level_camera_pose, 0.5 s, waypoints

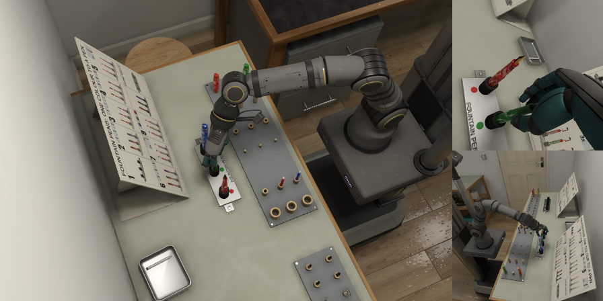R 11 1183 542, 0 100 2, -50 2 -87, 21, tips 13 23 104, 18 56 105, 4 56 105. Base. Camera 2148, 3 90 43, 100 -3 0
R503796386500600502450502413021t500500500i500500500m500500500 B500500500

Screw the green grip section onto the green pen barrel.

R502796386500600500519500402022m499500501
